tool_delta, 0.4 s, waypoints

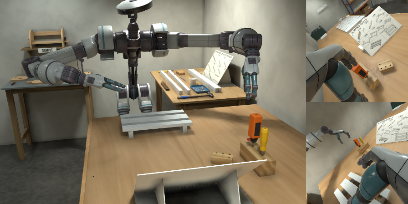R -223 416 1577, 72 42 55, 61 0 -79, 119, tips 21 -14 152, 30 129 154, 6 130 155. L 435 403 1328, 0 100 -2, 14 2 99, 96, tips 21 0 153, 29 -116 154, 6 -116 155. Base. Camera 1496, -1 31 95, 100 3 0

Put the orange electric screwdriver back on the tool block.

R499500501500500500500t500500500i500499500m500500500 L516578489499501506523t500514499i500487499m500485500 B500500500
